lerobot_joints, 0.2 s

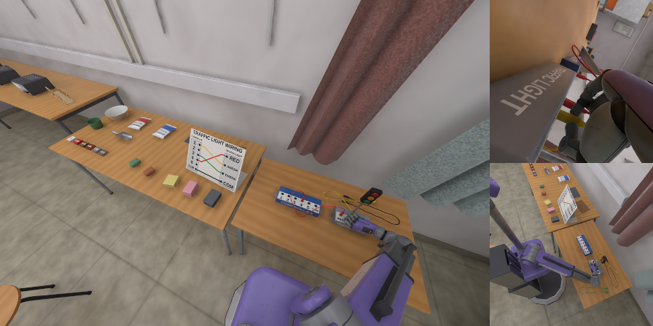R joints 39 62 164 70 -95 162, 603 -178 63, 84 42 -33, -44 90 1, 0, tips 16 37 103, 19 58 103, 7 32 70, -8 28 64, -17 31 57. Torso joints 709. Base. Head 23 49. Camera 26 201 927, 61 26 -75, 39 -92 0
{"j1.pos": 39.5, "j2.pos": 61.6, "j3.pos": 164.1, "j4.pos": 69.9, "j5.pos": -95.1, "j6.pos": 161.6, "grip.pos": 0, "thumb_x.pos": 16.1, "thumb_y.pos": 36.8, "thumb_z.pos": 103.4, "index_x.pos": 19.1, "index_y.pos": 57.9, "index_z.pos": 103.4, "middle_x.pos": 6.9, "middle_y.pos": 32.2, "middle_z.pos": 70.2, "ring_x.pos": -7.8, "ring_y.pos": 28.3, "ring_z.pos": 64.3, "little_x.pos": -16.9, "little_y.pos": 30.8, "little_z.pos": 57.0, "t1.pos": 709.2, "forward.pos": 0.0, "left.pos": 0.0, "turn_left.pos": 0.0, "pan.pos": 23.0, "tilt.pos": 48.6}

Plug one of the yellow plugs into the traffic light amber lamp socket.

{"j1.pos": 39.4, "j2.pos": 61.6, "j3.pos": 164.6, "j4.pos": 70.0, "j5.pos": -95.0, "j6.pos": 161.5, "grip.pos": 0, "thumb_x.pos": 19.9, "thumb_y.pos": 48.5, "thumb_z.pos": 95.9, "index_x.pos": 22.0, "index_y.pos": 43.8, "index_z.pos": 94.3, "middle_x.pos": 6.8, "middle_y.pos": 32.3, "middle_z.pos": 70.2, "ring_x.pos": -8.0, "ring_y.pos": 28.4, "ring_z.pos": 62.7, "little_x.pos": -16.4, "little_y.pos": 30.9, "little_z.pos": 57.9, "t1.pos": 708.7, "forward.pos": 0.0, "left.pos": 0.0, "turn_left.pos": 0.0, "pan.pos": 22.9, "tilt.pos": 48.6}
